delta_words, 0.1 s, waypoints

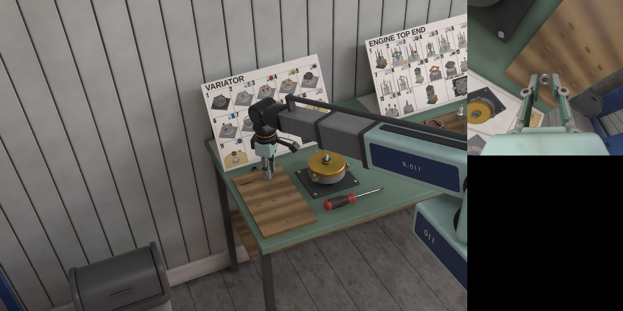R -3 1078 1278, 0 100 0, -40 0 -92, 23. Base. Camera 1120, -7 62 78, 99 11 0

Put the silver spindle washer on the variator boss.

R right 79 up 41 away 1 tipaway 0 close 4 B500500500
